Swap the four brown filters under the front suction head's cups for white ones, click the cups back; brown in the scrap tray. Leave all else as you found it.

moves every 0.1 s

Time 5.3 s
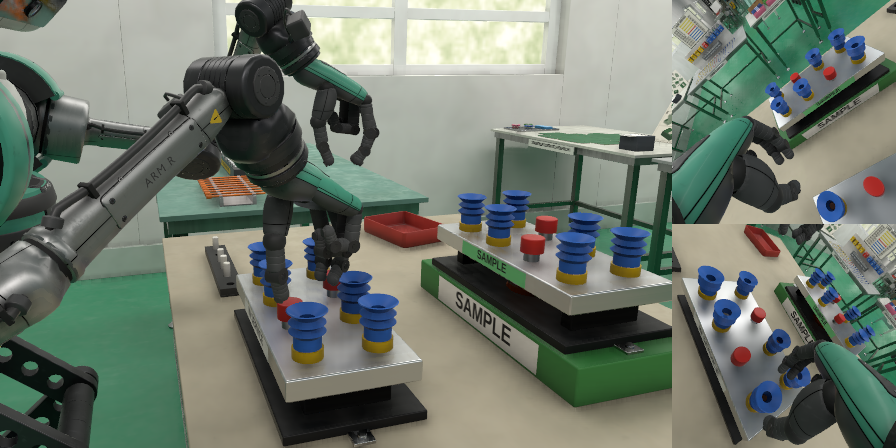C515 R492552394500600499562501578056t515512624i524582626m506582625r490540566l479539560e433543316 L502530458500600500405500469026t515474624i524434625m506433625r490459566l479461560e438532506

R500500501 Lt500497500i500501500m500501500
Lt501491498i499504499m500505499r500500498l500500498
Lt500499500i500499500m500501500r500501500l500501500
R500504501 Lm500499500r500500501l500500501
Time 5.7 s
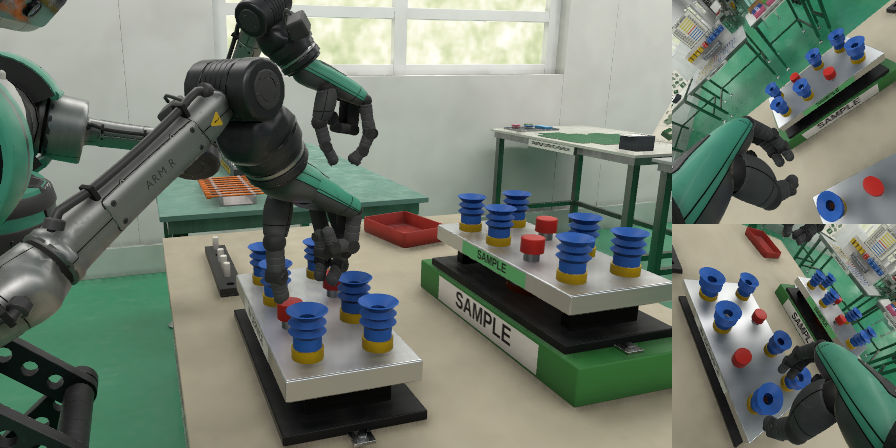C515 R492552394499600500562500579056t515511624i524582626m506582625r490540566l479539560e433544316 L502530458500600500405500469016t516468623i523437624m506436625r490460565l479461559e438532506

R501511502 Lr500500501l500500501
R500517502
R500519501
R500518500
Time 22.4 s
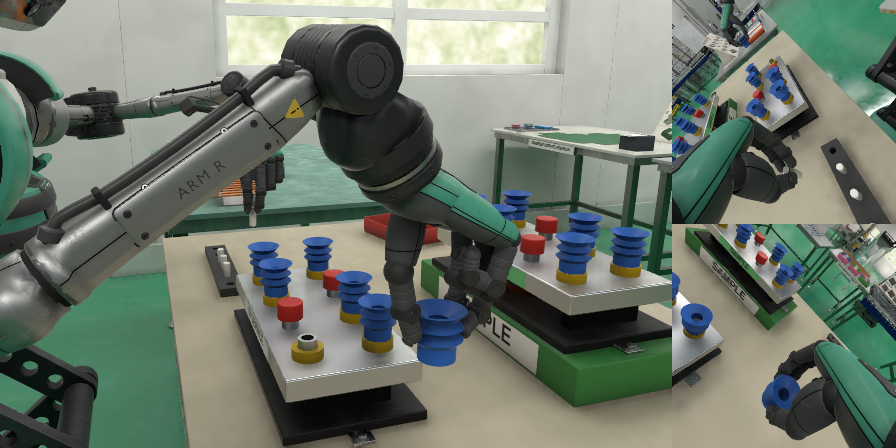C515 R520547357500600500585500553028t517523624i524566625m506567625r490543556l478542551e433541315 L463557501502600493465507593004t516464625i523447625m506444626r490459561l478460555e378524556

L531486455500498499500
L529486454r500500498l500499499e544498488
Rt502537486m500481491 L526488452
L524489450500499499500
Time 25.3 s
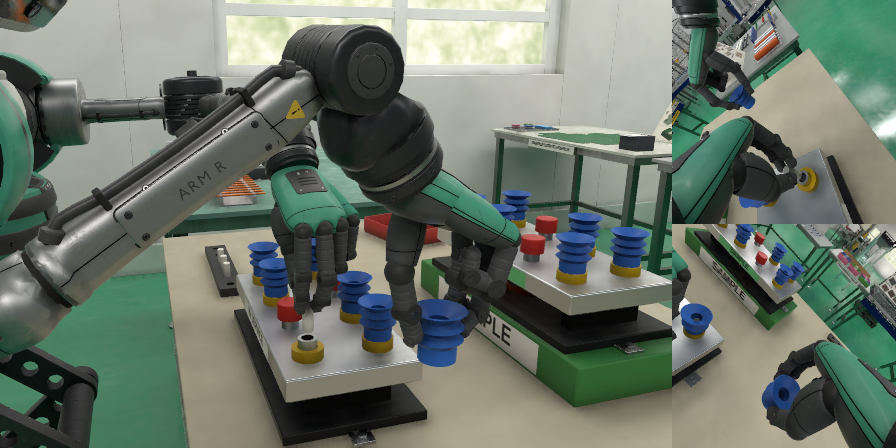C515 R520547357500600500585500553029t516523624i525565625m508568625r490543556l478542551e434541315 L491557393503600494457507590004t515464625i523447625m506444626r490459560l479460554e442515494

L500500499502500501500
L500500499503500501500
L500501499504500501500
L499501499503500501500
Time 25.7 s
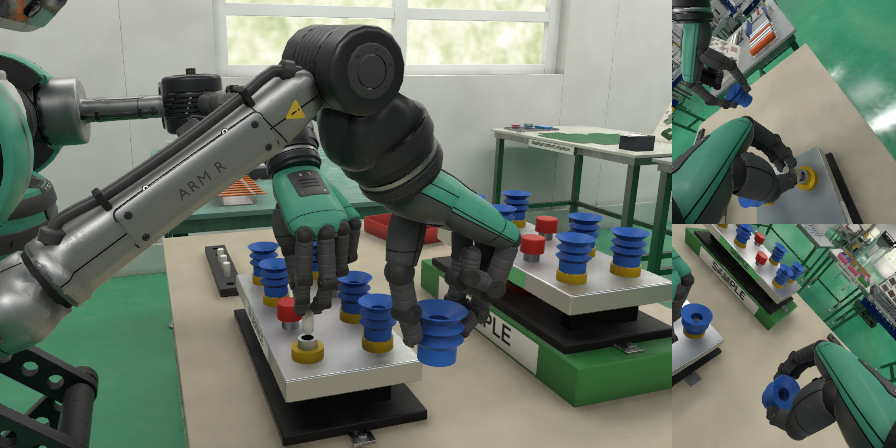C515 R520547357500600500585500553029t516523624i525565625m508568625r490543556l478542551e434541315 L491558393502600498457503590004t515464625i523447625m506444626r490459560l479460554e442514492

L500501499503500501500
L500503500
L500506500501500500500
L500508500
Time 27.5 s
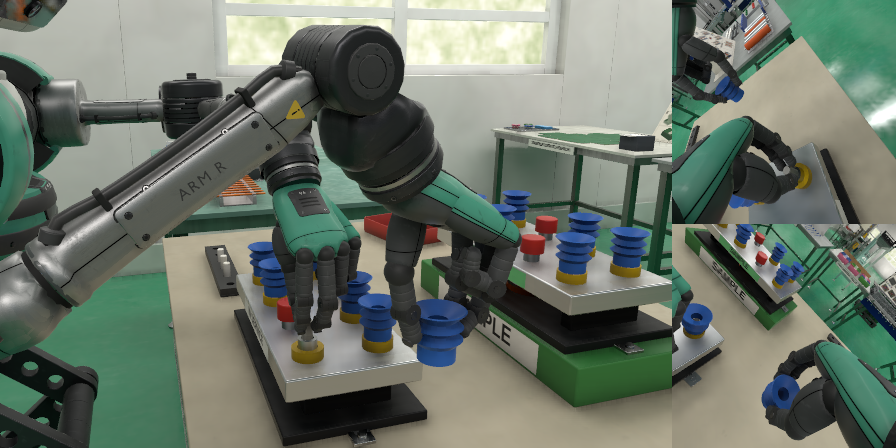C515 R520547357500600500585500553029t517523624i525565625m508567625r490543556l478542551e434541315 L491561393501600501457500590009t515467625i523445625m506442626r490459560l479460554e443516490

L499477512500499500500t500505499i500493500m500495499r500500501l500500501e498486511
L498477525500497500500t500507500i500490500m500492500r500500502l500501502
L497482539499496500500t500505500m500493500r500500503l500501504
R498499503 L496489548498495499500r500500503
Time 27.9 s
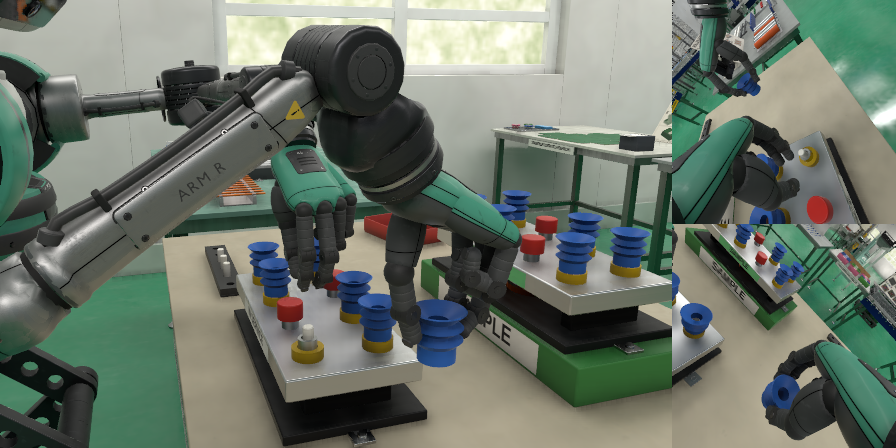C515 R520547356500600500585500553029t517523624i525565625m508567625r490543556l478542551e434541315 L490553402501600500454500589022t515472625i523436625m506435626r490459562l478461556e441511500

R493500510500498500500 L496495552498494500500i500498500e484499548
R485500519500495500500 L496498553499494500500r500500502l501500502e481499546
R476500531500491500500 L495498553499494500500e478501544
R470500540500489500500 L495499553499494500500e476503541
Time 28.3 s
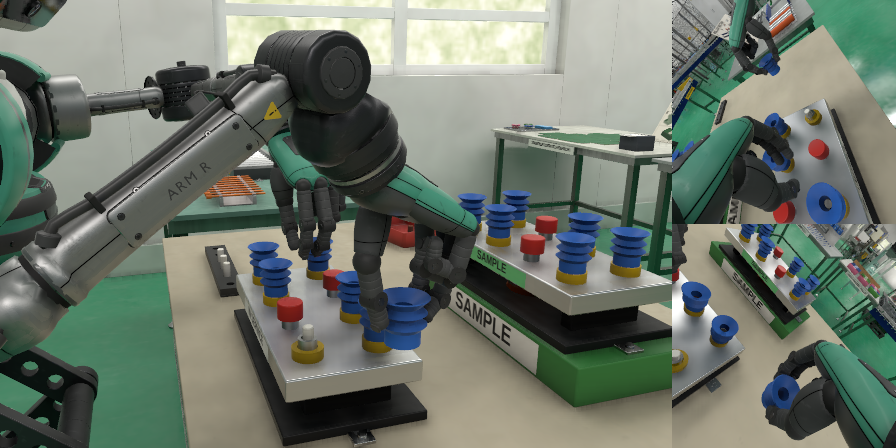C515 R513548367500600500580500560029t517523624i525565625m508567625r490543556l478542551e433543315 L488552427503600497445504584025t515473624i523434625m506433625r490459565l479461559e433511520

R467499545500488500500 L496498553499494500500r500501501e473503539
R465501546500487500500 L496498552499495500500e471506537
R466503545500487500500 L496498551498495500500r500501501e470505533
R468505541500488500500 L496498547499495500500
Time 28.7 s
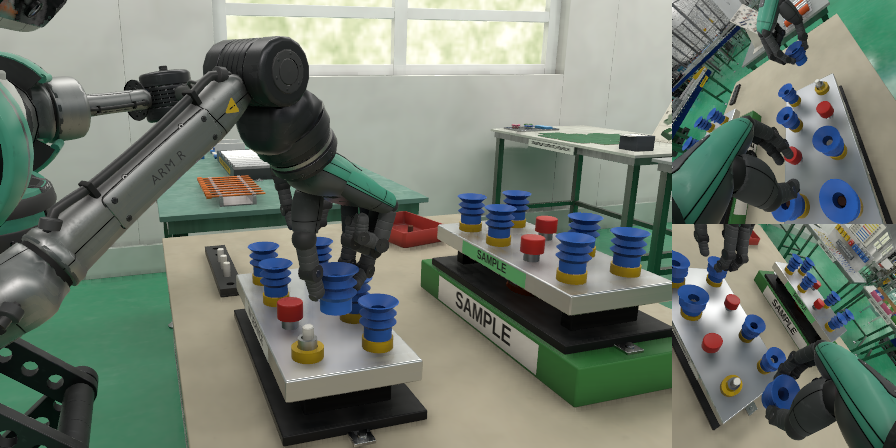C515 R498549386501600499568500574029t517523624i525565625m508567625r490543556l478542551e433544316 L487551449505600495439507579025t515473624i523434625m506433625r490460566l479461560e420513536

R475506532501491501500 L497499537499496500500
R483507522501494501500 L497500525500497501500
R492504511 L499499512
hold
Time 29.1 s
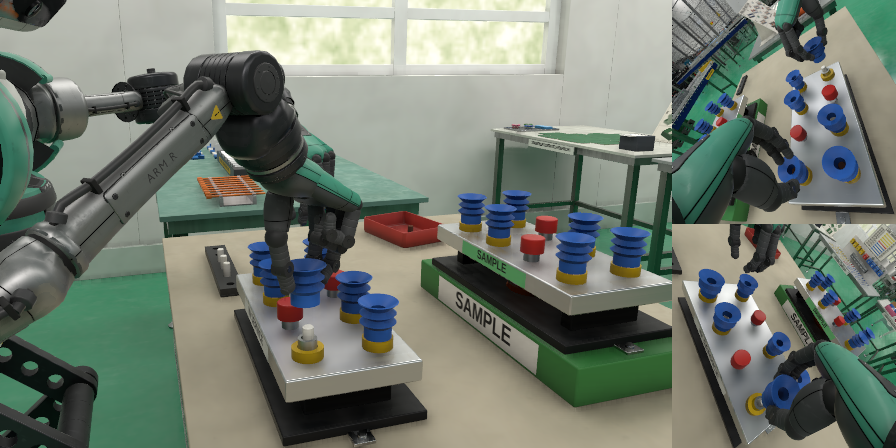C515 R492551394500600499562501579029t517523624i525565625m508567625r490543556l478542551e434543316 L486551458504600495436507576025t515473624i523434625m506433625r490460566l479461560e413514542

L501499500500500500500
L500500500
R500501500
R500507501501499500500
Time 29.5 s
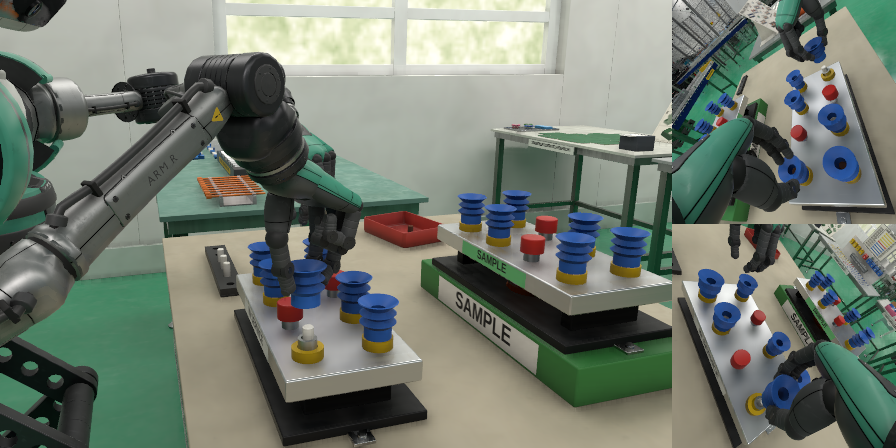C515 R492551394500600500562500579029t517523624i525565625m508567625r490543556l478542551e434543316 L486550458504600495436507576025t515473624i523434625m506433625r490460566l479461560e413515542

R501512500
R501515500
R501514500t502537486
R500514500
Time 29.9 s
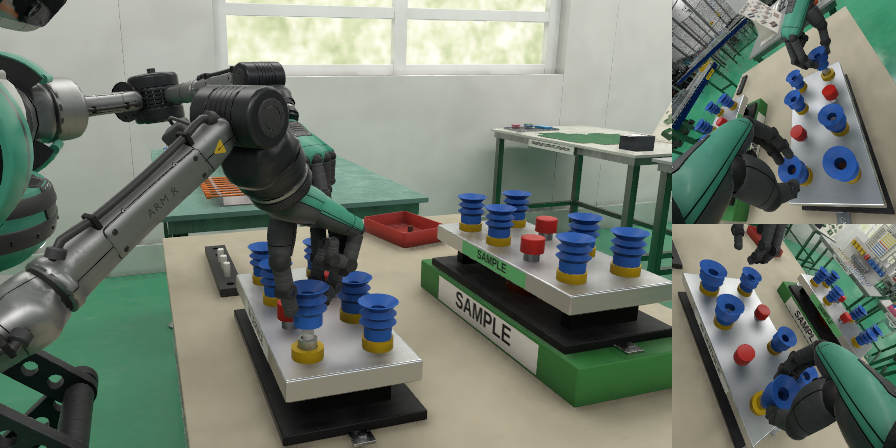C515 R493558394500600501561500579029t517523624i525565625m508567625r490543556l478542551e432548317 L486551458504600495436507576025t515473624i523434625m506433625r490460566l479461560e413515542

R499512500
R499510500
R500509500
R500508500
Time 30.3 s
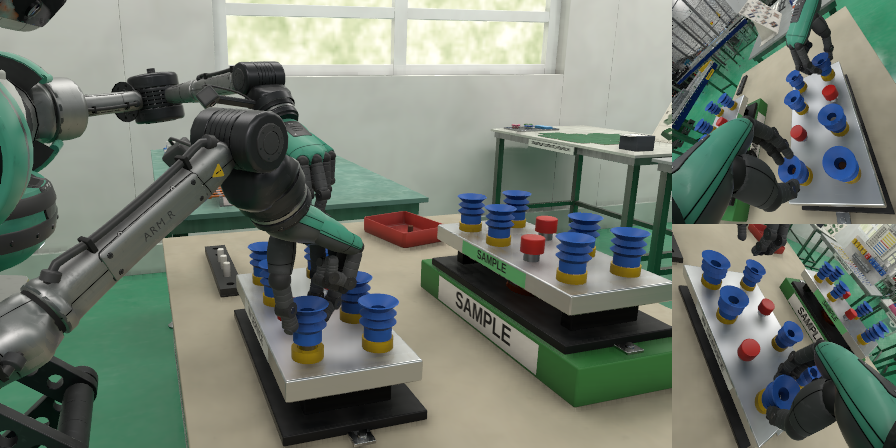C515 R493562394500600501561500579029t516523624i525565625m508567625r490543556l478542551e429550317 L486550458504600495436507576025t515473624i523434625m506433625r490460566l479461560e413514542

R500508500
R501510500
R501512500
hold
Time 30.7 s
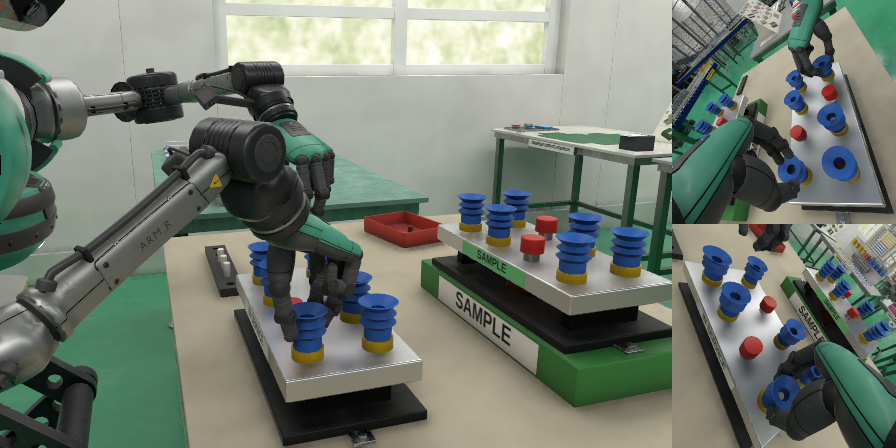C515 R493564394500600501561499579028t516522624i524565625m508567624r490543556l478542551e428551317 L485550458504600495436507576025t515473624i523434625m506433625r490460566l479461560e413514542

hold
R501503500i497482494m498483494
R501499500
R501499500
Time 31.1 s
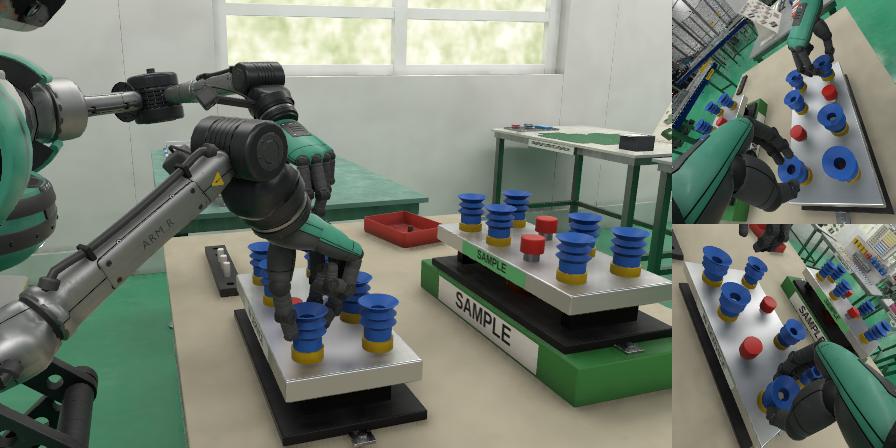C515 R493564394500600501561500579028t516522624i525565625m506567625r490543556l478542551e429551317 L486551458504600495436507576025t515473624i523434625m506433625r490460566l479461560e413515542

R501499500
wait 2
R501500500t501520495i498491497m500491496
Rt500501500i500500501m500499500
Rt500499500i500501500m500501500
Rt500499500i500502500m500502500
R500501500t500499500m500502500
Rt500499500i500503500m500503500
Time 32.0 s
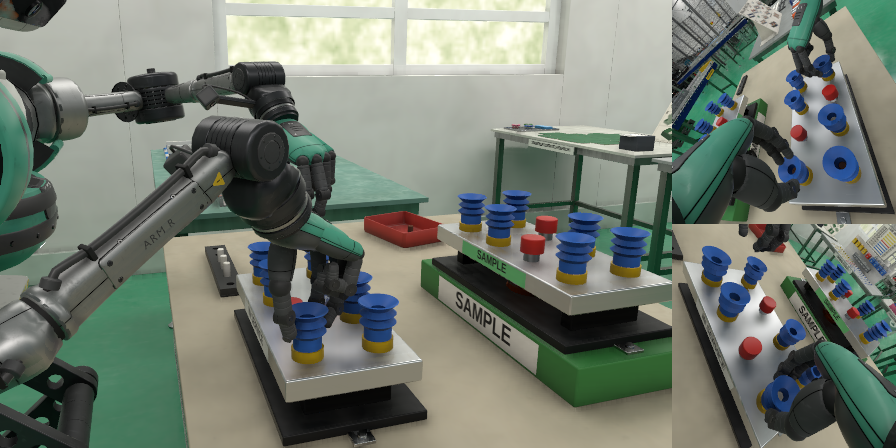C515 R493564394500600501561500579034t516519624i525567626m506569625r490543556l478542551e429551317 L486550458504600495436507576025t515473624i523434625m506433625r490460566l479461560e413514542

R500499500t499494500i500510500m500508500r500498503l500499501
R500495500t499489500i499514500m500512500r500497504l501498505
R500487500t499493500i499512500r500497504l500499504
R500480501r500499505l500499503
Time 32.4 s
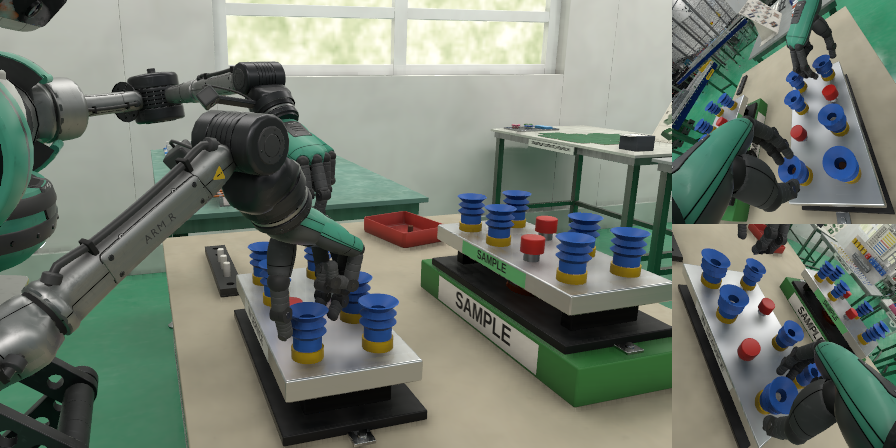C515 R493562394500600501561500579055t515511625i525580626m506581625r490540560l478540555e430550317 L486550458504600495436507576025t515473624i523434625m506433625r490460566l479461560e413515542

R503476508i499502500r500500504l500500502e517475496
R507477516500501500500t500501500
R512485522500502500500r500500502l501500502e526468501
R515494526500502500500r500500502e530494515
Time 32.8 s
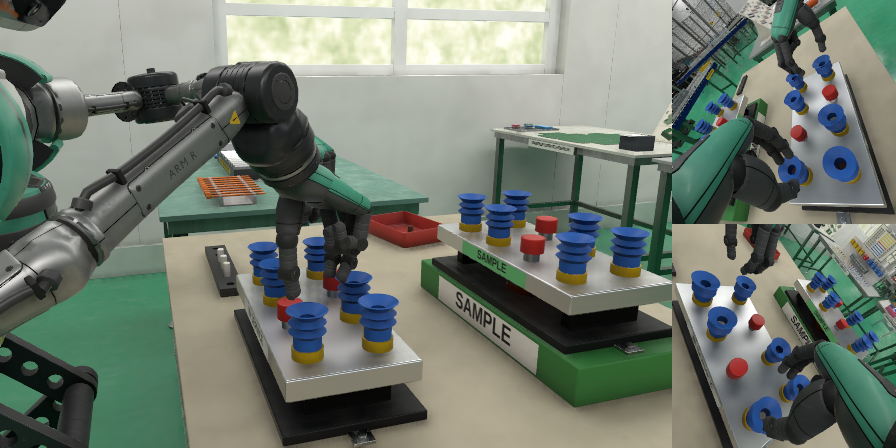C515 R496553400500600500562500578056t515511624i524582626m506582625r490540564l478540557e439538316 L486550458504600495436507576025t515473624i523434625m506433625r490460566l479461560e413514542

R516498530500502500500l500500502e533516527
R517501536500502499500e535523536
R518506539500502499500l500500501
R515513532
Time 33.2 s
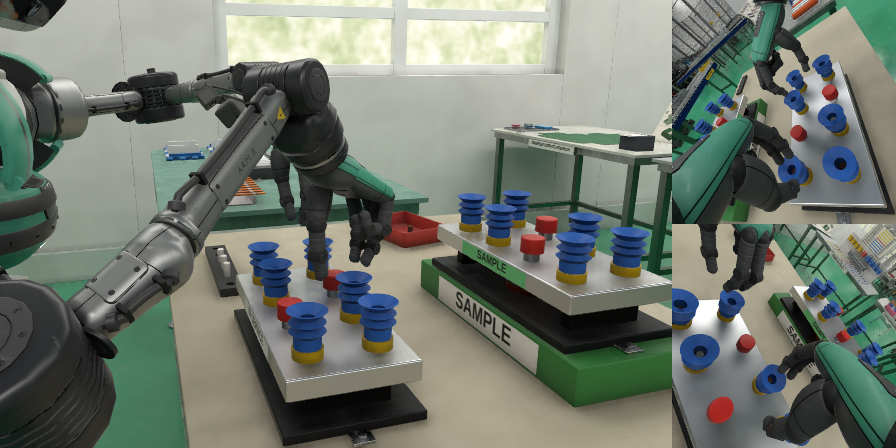C515 R503554414499600500565501576056t515511625i524582626m506582625r490540566l478540559e453545330 L486551458504600495436507576025t515473624i523434625m506433625r490460566l479461560e413514542

R509519520500501499500
R503521509
R500519502
R500513500
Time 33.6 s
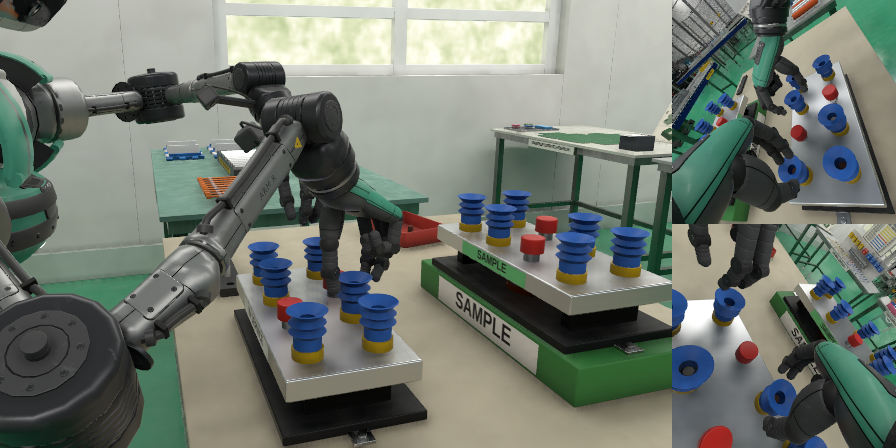C515 R505562419500600499565501576056t515511625i524582626m506582625r490540566l478540559e454549334 L486550458504600495436507576025t515473624i523434625m506433625r490460566l479461560e413514542

hold
hold
hold
R499500499t500502500i500499500m500498500
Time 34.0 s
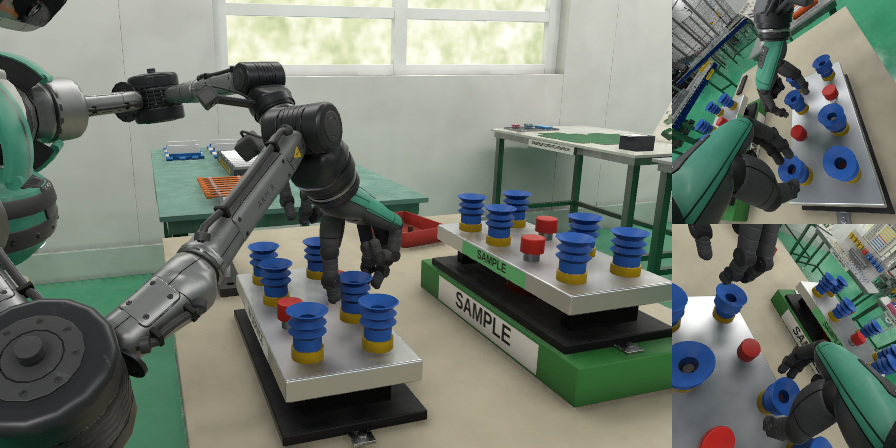C515 R506563419500600500565500576056t515511625i524582626m506582625r490540566l478540559e454550334 L486550458504600495436507576025t515473624i523434625m506433625r490460566l479461560e413514542

R499501498t500505500i500495500m500495500
Rm500495500
Rt500504500i500495500m500495500
R500499500t500504500i500494500m500495500
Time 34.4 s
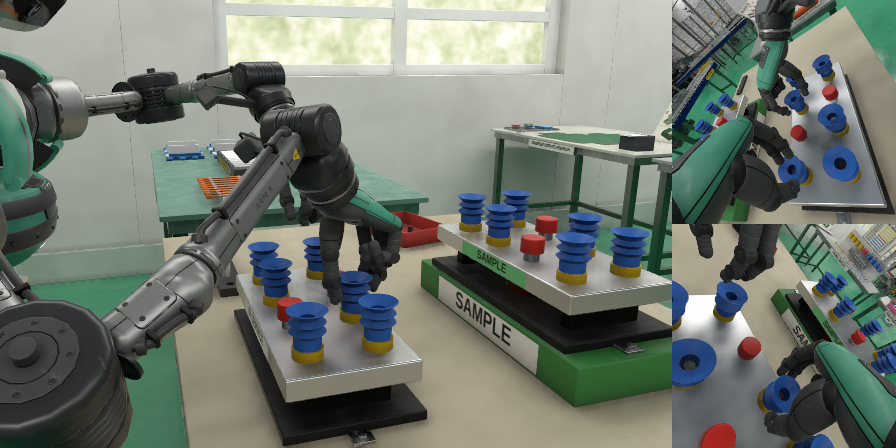C515 R506564419500600500565500576045t515516625i524577626m506576625r490540566l478539559e453550333 L486550458504600495436507576025t515473624i523434625m506433625r490460566l479461560e413514542

Rt500504500i500494500m500495500
Rt500504500i500494500m500495500
Rt500504500i500494500m500495500
Rt500504500i500494500m500495500
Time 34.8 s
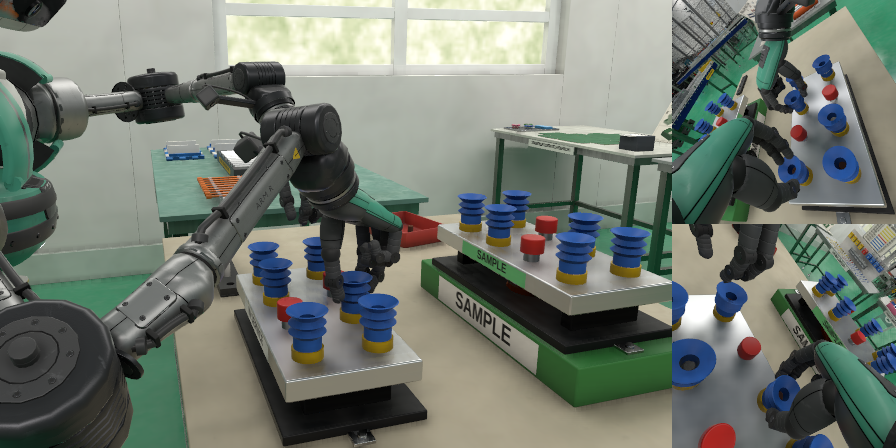C515 R506564419500600500565500576034t515521625i524569626m506570626r490540566l478540559e453550333 L486550458504600495436507576025t515473624i523434625m506433625r490460566l479461560e413514542

Rt500505500i500494500m500494500
Rt500507499i500496499m500496499
R500499499t501521495i499490497m499490496r500501498l501500498
R499493499t503535488i498484494m499484493r500500497
R500485499t504538485i497482493m499482492r500500497l501500497 L500500498
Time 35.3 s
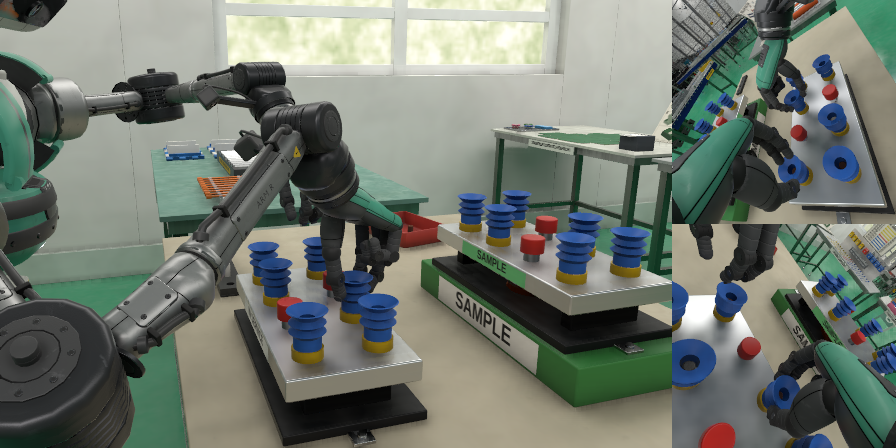C515 R505563419500600499565501576029t515524624i524566625m506569626r490540564l479540557e453549333 L486551458504600495436507576025t515473624i523434625m506433625r490460566l479461560e413515542

R500477500t504538485i497479493m499479491r500500497 L504500489
R500473498r500500497l501500498 L509500478500501500500
R503477490500503500500r500500497l500500498 L516502464500502500500e528496475
R509477480500506501500m501479491r500500497l500500498 L522504454500502500500e534496466
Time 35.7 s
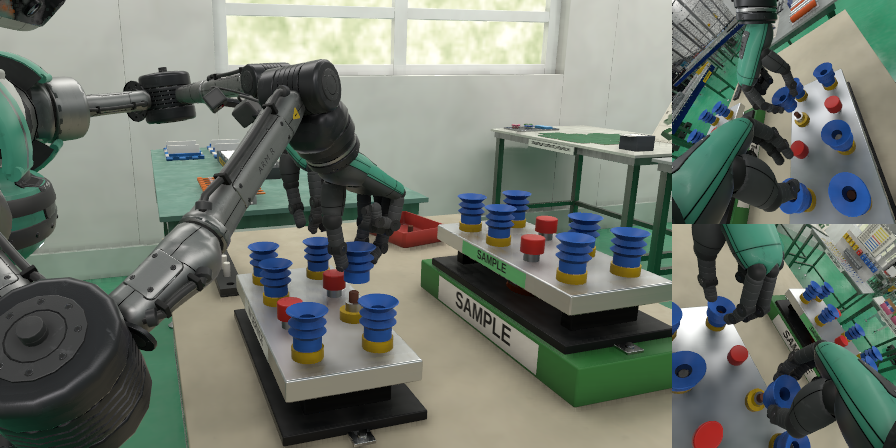C515 R506552416500600500568500574028t515524624i525565625m505569626r490540560l479540555e456547334 L491551447504600494437507578025t515473624i523434625m506433625r490460566l479461560e420514536

R516482466500509501500 L524504449500502499500e535497460
R520489456500512500500r500501497l500501498 L523505448500502499500e532500458
R521495450500514500500 L522506450500502499500e528501456
R520498450500514500500 L520510455500502499500e523504458
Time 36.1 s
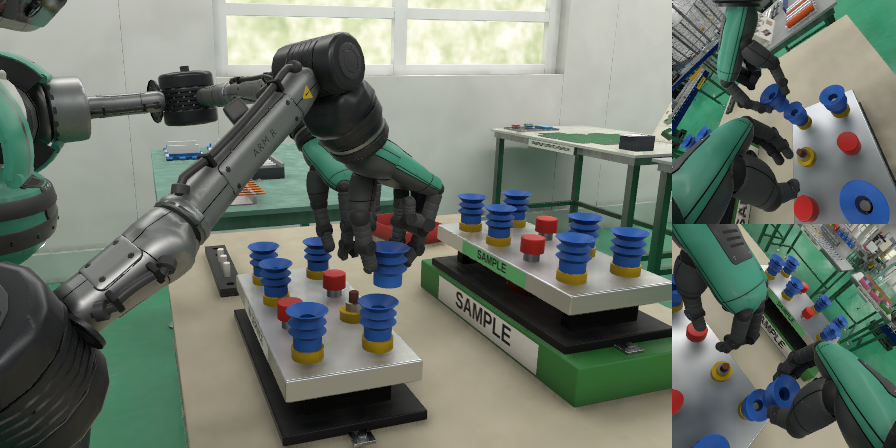C515 R514548400500600500578500563028t515524624i525565625m507569626r490541557l478540552e451541326 L500553428503600495439506579025t515473624i523434625m506433625r490460566l479461560e434513518

R521499451500513500500r500501499l500501499 L514517468e514508471
R520500455500512500500 L508524482499501499500e508511483
R516499465499510500500 L504523493
R510499476499507500500r499501499l500501499 L501520499
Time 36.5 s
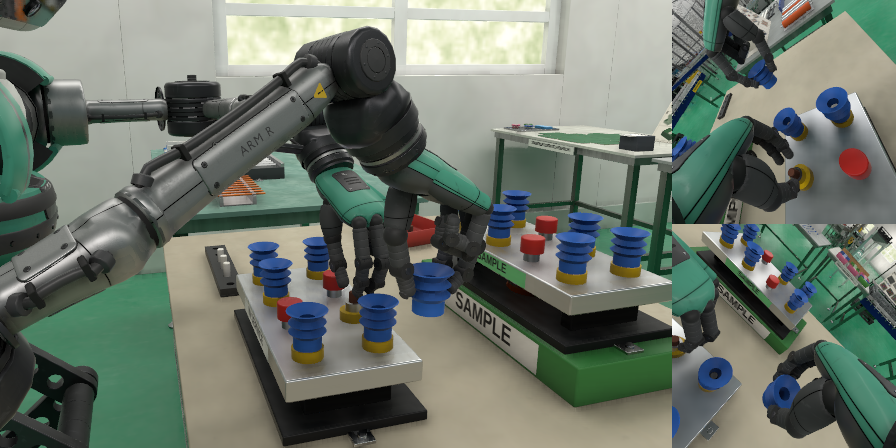C515 R522548380500600500588500547028t515524624i526565625m507569626r490541557l478542552e444535318 L504563418504600494441507580025t515473624i523434625m506433625r490460566l479461560e438517509

R504499488 L500512501
R501500496500501500500
R500499500
hold
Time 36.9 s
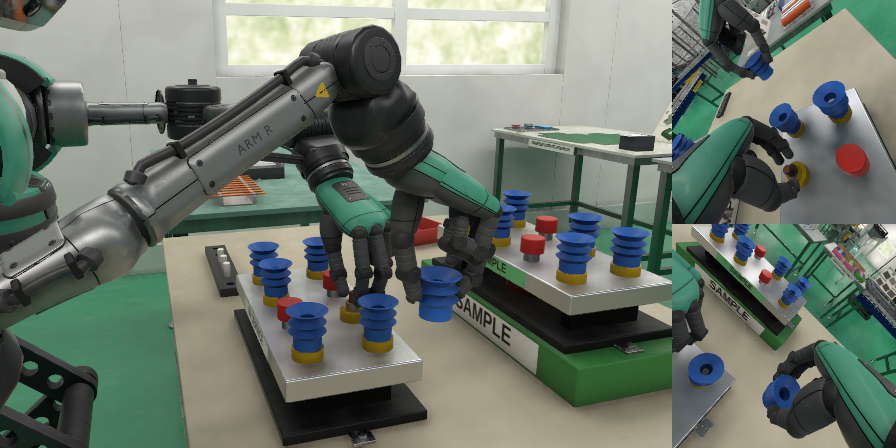C515 R523547378500600500589500545028t515524624i526565625m507569626r490542556l478542551e443534317 L504565419504600494441507580025t515473624i523434625m506433625r490460566l479461560e438519509

Lt500497500i500502500m500503500
L499500500t500495500i500505500m500505500
L499501500t500495500m500505500
Lt500495500i500505500m500505500
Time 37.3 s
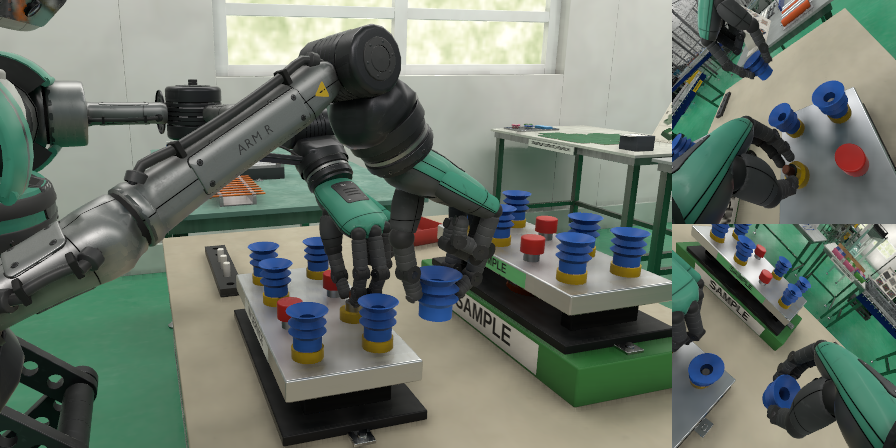C515 R523547378500600500589500545028t515524624i526565625m507569626r490542556l478542551e443534318 L504565419504600494441507580017t515469624i523438625m506438626r490460566l479461560e438519510

Lt500495500i500505500m500505500
Lt500495500i500505500m500505500
Lt500495500i500505500m500506500
Lt500495500i500505500m500501500
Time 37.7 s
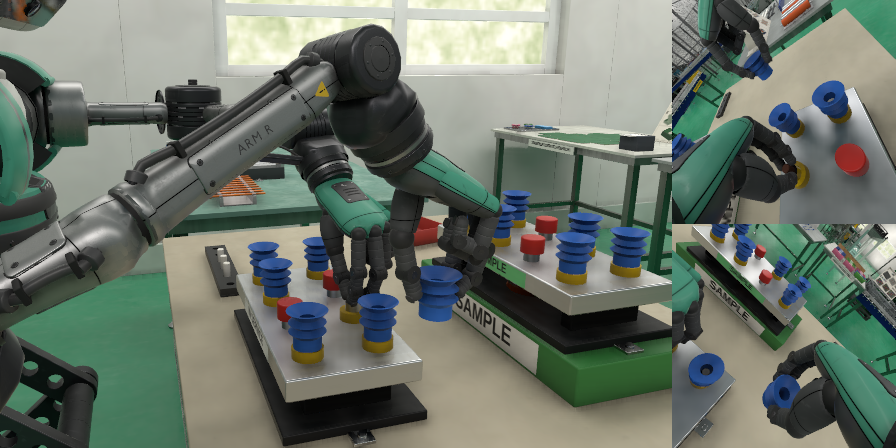C515 R523547378500600500589500545028t515524624i526565625m507569626r490542556l478542551e443534318 L504565419504600494441508580006t515464625i524444626m506442627r490460566l479461560e438519510

Rt505537485r500501500 L500499500t500499500i500506500
L500491500t500497499i500501499m500504498
L500481500t501492497i499502498m500506497r500500499l500500499
L500474501t501493498i499500499m500505498r500500497l500500497
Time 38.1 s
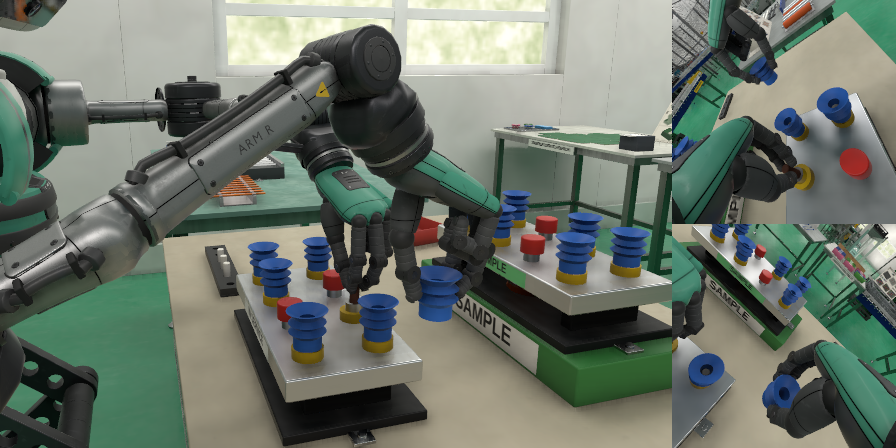C515 R523547378500600500589500545028t516524624i526565626m507569626r490543556l478542551e443534318 L504560419504600494441507580004t515463625i524445625m506443626r490460565l479461559e438517509

L501471505500499500500m500504499
L506471517500496500500i500502500r500500497
L510475530500493499500t500494498i500503499r500499498l500499498
Rt505537485 L514483542500490499500e489489522
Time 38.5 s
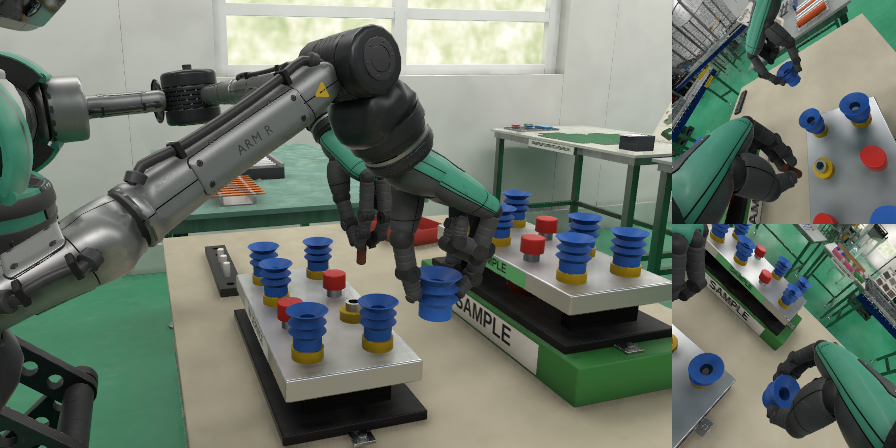C515 R523547378500600500589500545028t516524624i526565626m507569626r490543556l478542551e443534318 L507549427506600494435508576004t516463625i524445625m506443626r490459562l479460556e436513513

Ri495479492 L517492549500488499500m500504498r500499498l500499498e487493524
L519497552500487499500e486497524
L518500552500488499500
L518501552500488499500
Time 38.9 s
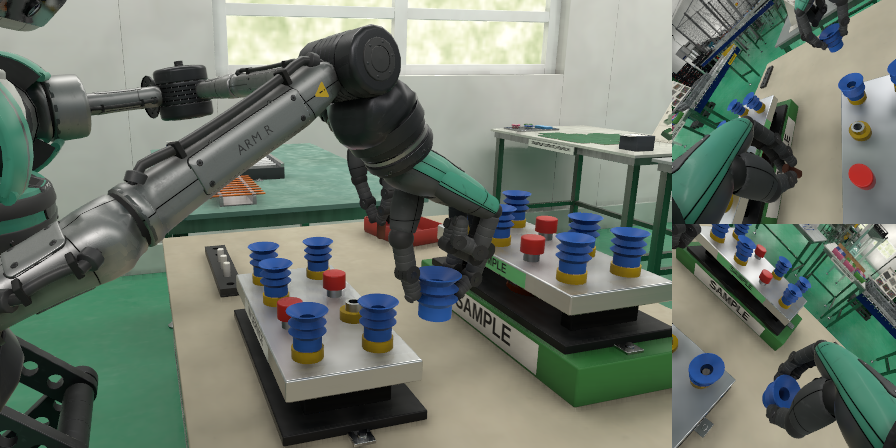C515 R523548378500600500589500545028t517524624i524566626m506569626r490543556l478542551e443534318 L515548450508600495423509563004t516463625i524446625m506443626r490459560l478460554e431511523

L518500552499487498500t499493498r500500499
L518500552499487498500
L518501551500488498500l501500499e490500513
L517501551500488498500t500493498e490499512
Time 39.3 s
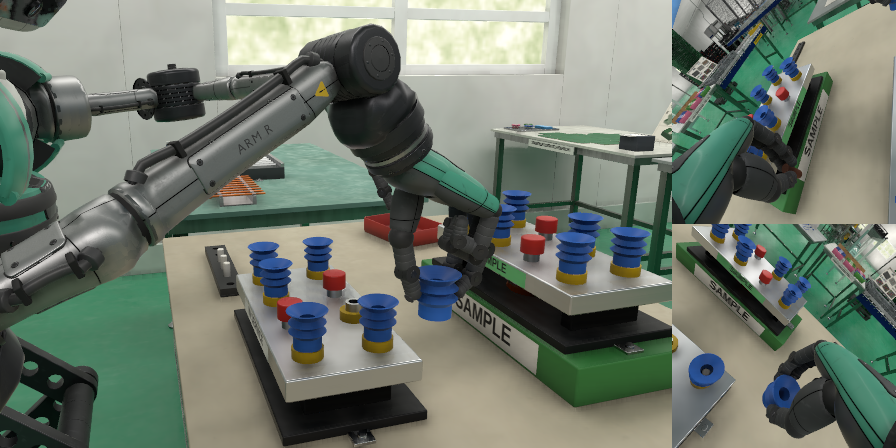C515 R523547378500600500589500545028t517524624i524566626m506569626r490543556l478542551e443534318 L522548469511599495414512549004t515463624i524446625m506443626r490459559l478460554e426512530

L516502552500487499500e490500511
L515504553500487499500m500505498r499499499e490502510
L513506553500488498500e490503510
L511507553500488498500t500492498
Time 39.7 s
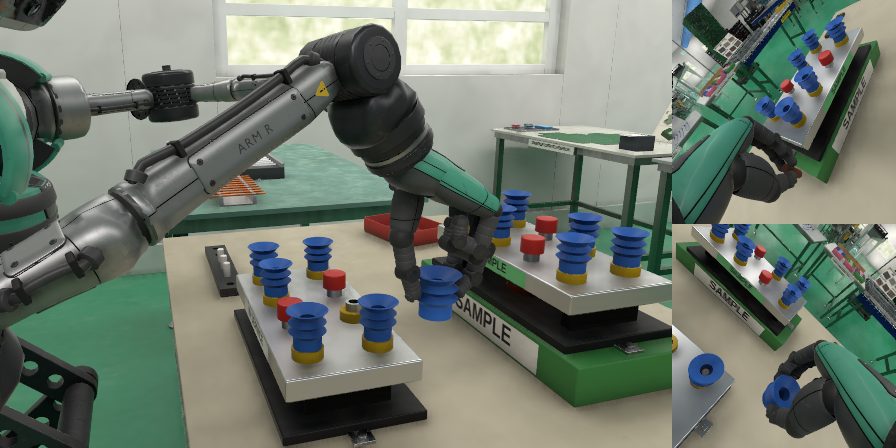C515 R523547378500600500589500545028t517524624i524566626m506569626r490543556l478542551e443534317 L529550495514599497406514530004t515463625i524446625m507443626r490458559l479460554e422513534

L509509553500487498500
L508511553500487498500
L506513553500488499500
Rt503537485 L505514552500488499500
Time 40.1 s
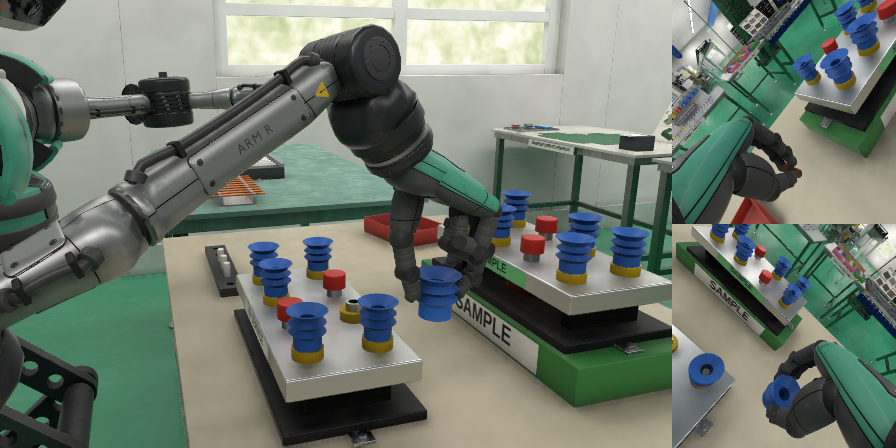C515 R523547378500600500589500545028t517524624i524566626m506569626r490543556l478542551e443534318 L533555514516599499402516515004t515463625i524446625m507443626r490458559l479460554e419516538

L503515553500488498500e494504506
L502515553500488498500
L502516552500488498500
L502517552500488498500
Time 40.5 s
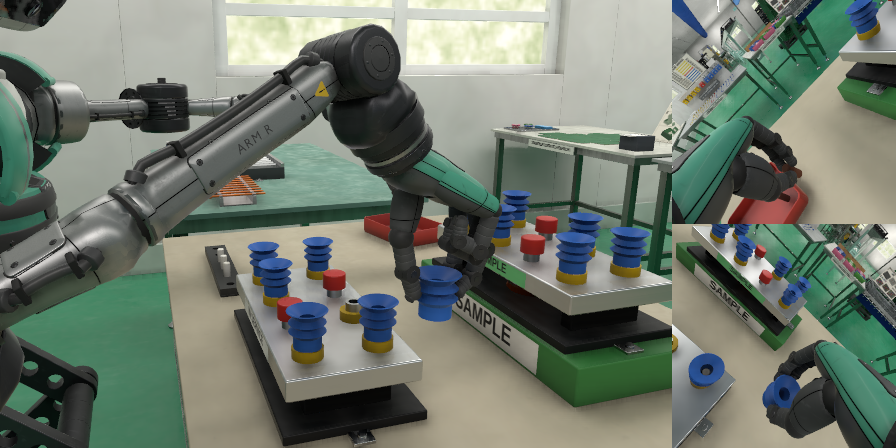C515 R523547378500600500589500545028t516524624i524566626m506569626r490543556l478542551e443534318 L534561537518598502402518497004t515463625i524446625m507443626r490458559l479460554e417519539

L502517551500488499500
L501518549500489499500
L501521544500490498500
L501526533500492499500
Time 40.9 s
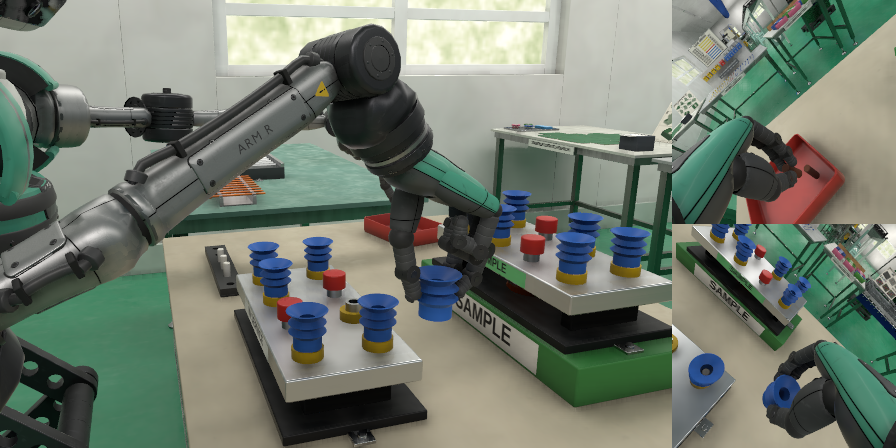C515 R523547378500600500589500545028t516524624i524566626m506569626r490543556l478542551e443534318 L535571560520598504404520479004t515463625i524446625m507443626r490458559l479460554e419523537

L502528521500495499500
L501526510
L500522503501499500500
L500512500
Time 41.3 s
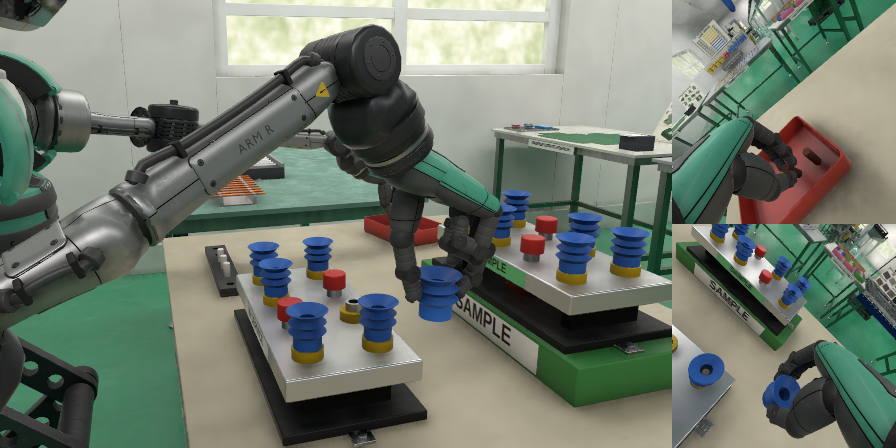C515 R523547378500600500589500545028t516524624i524566626m506569626r490543556l478542551e443534318 L535581564520598505405520476004t515463625i524446625m507443626r490458559l479460554e422529533

hold
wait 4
L500499500
hold
Rt502537485i497479492 Lt501492497m499505498l500500499
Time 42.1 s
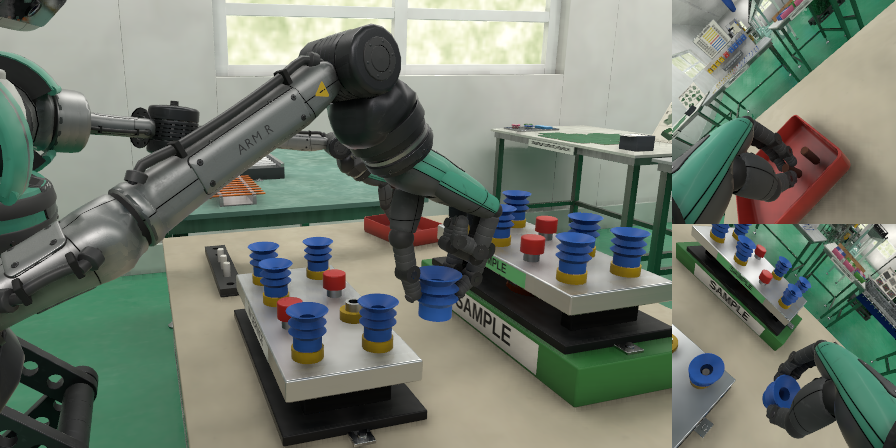C515 R523547378500600500589500545028t516524624i524566626m506569626r490543556l478542551e443534318 L535582564520598505405520476004t515463625i524446625m507443626r490458559l479460554e422529533

L500499500
hold
Lt500496499i499501500m500503499
L500500500t500500501i500501500m501500500l500500501
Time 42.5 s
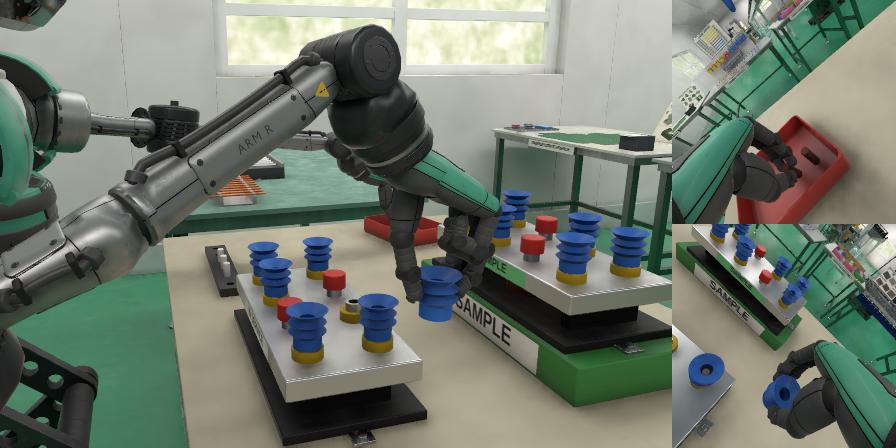C515 R523547378500600500589500545028t515524624i525565625m507569626r490543556l478542551e443534318 L535581564520598505405520476004t516462624i524445625m506443626r490458558l478460553e422529533

L500501500t500501500i500499500m501499500
Lt500501500i500498500m500498500
L499495499t500502500i500497500m500498500
L498485499t500503500i500497500m500497500e495490508
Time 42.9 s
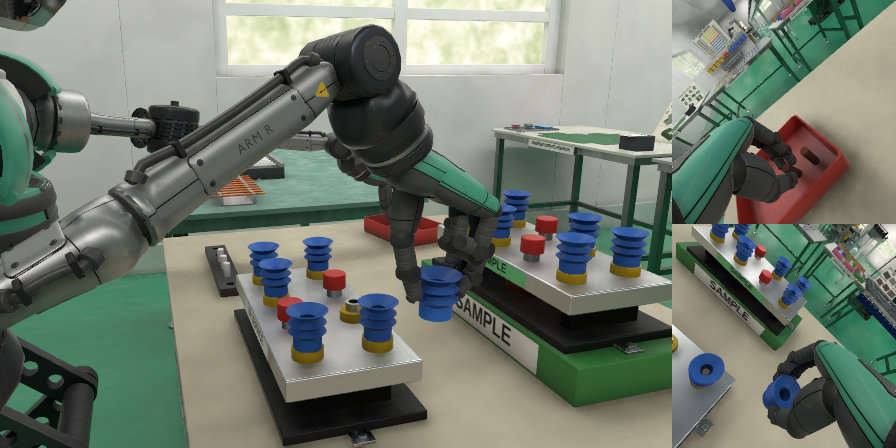C515 R523547378500600500589500545028t514524624i525565625m507569626r490543556l478542551e443534318 L535581564520598505405520476008t516465625i524443626m507441626r490458559l478459554e422529533

Rt505537485m499478490 L493478499500503500500t500508499i500492499m500492499r500501502l501500502e487487514
L483479496500508500500i500492500r500501505e476490523
L473485494500513501500l500500502e467494526
L466492492500516501500t499502500r500501505l500500502
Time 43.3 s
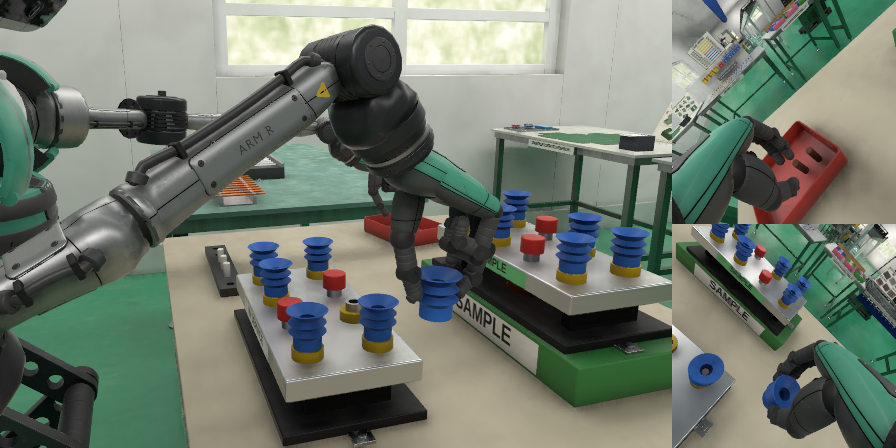C515 R523547378500600500589500545028t515524624i525565625m507569626r490543556l478542551e443534318 L529573562520598504403520486023t516472624i524435625m507433625r490459563l478460556e413525542

L464496491500518501500i500499500
L463499491501518502500m500501500l500500502
L463499491501518502500
L463500491500518502500
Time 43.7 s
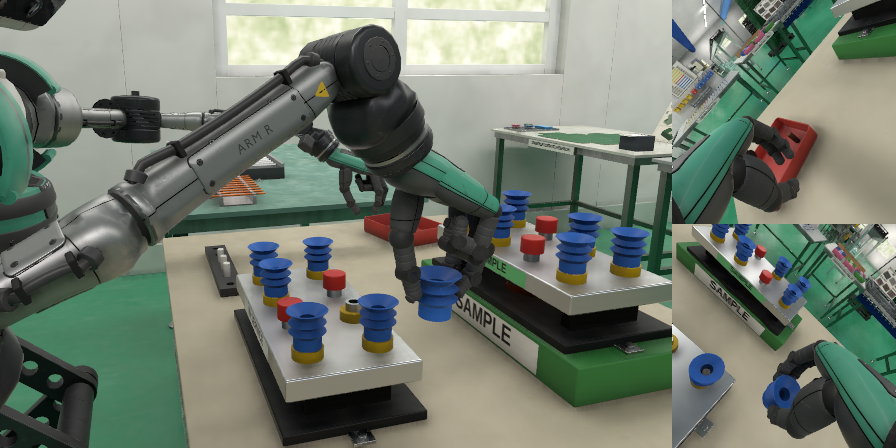C515 R523547378500600500589500545028t515524624i525565625m507569626r490543556l478542551e443534318 L513572559519598501402518512024t515473624i524434625m507434625r490460566l478460558e398525550

L463499491500519502500
L463499490500519502500
Rt506537485i495479492 L464500489500518502500
L465500488500518502500
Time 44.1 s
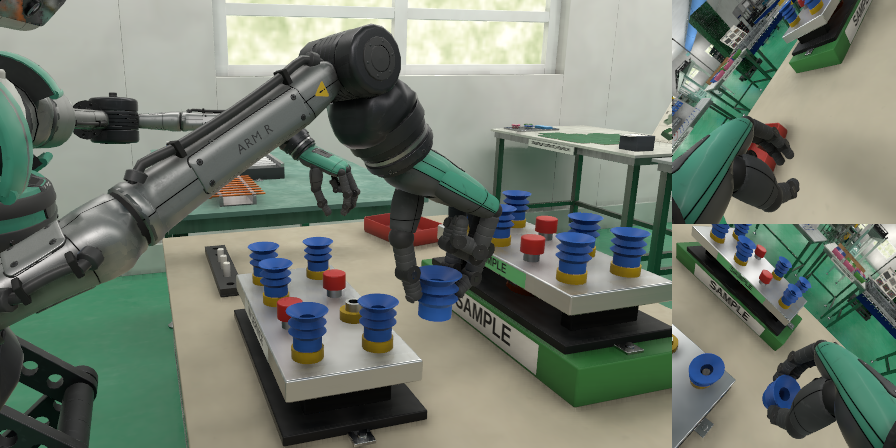C515 R523547378500600500589500545028t515524624i525565625m507569626r490543556l478542551e443534318 L500572555517599498407516534024t515473624i524434625m507434625r490460566l478460558e386526554

L466500487500518502500e480496505
L467499485500518502500
L468499483500518502500
L468499482500519502500
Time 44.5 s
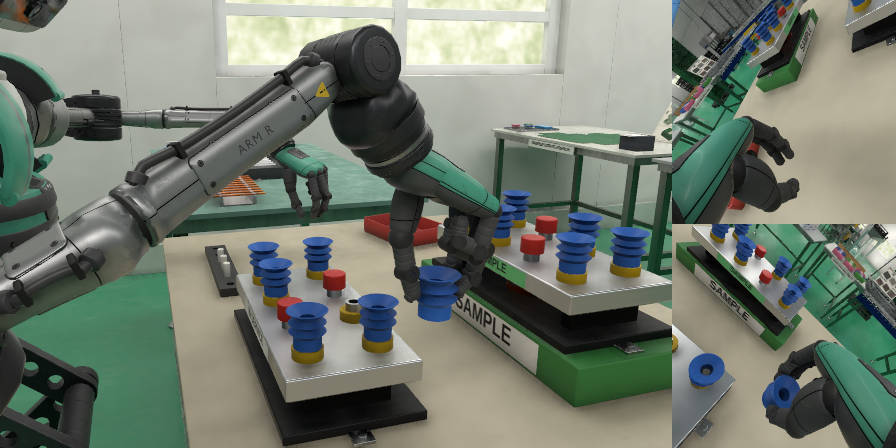C515 R523547378500600500589500545028t517524624i524565625m507568626r490543556l478542551e443534318 L484572548514599495421514559024t515473624i524434625m507434625r490460566l478460558e377525556

L469500480500519502500
L470500479500518502500
L471499477500518502500
L472499476500518502500
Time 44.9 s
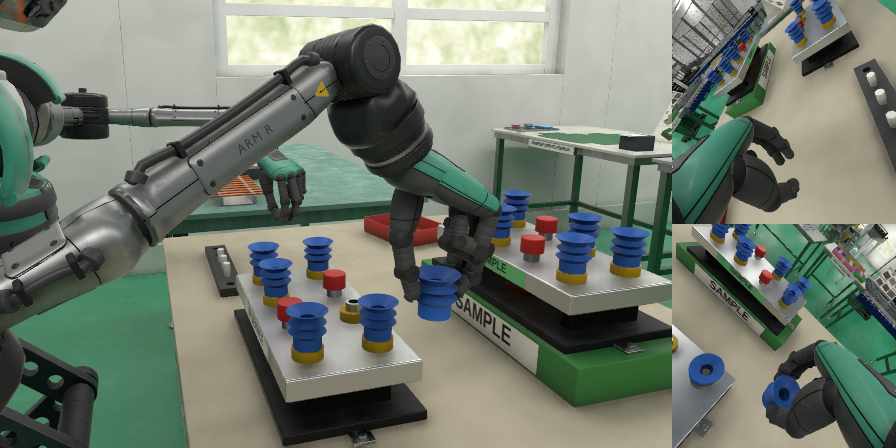C515 R523547378500600500589500545028t517524624i524565625m507568626r490543556l478542551e443534318 L471572539510599493439512578024t515473624i524434625m507434625r490460566l478460558e371524556

L473499475501518502500
L473500475501518502500
L472500475500518502500
Rt503538485i496479493m499480491 L472500475500518502500
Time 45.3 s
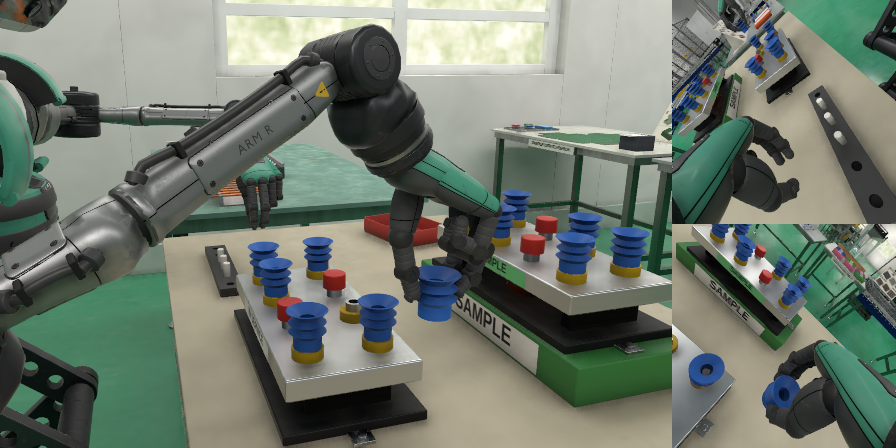C515 R523547378500600500589500545028t517524624i524565625m507568626r490543556l478542551e443534318 L459572528506600493461509592024t515473624i524434625m507434625r490460566l478460558e366523556

L473500475500518502500
L474502476501517502500
L477507480501515502500
L483514485500511501500
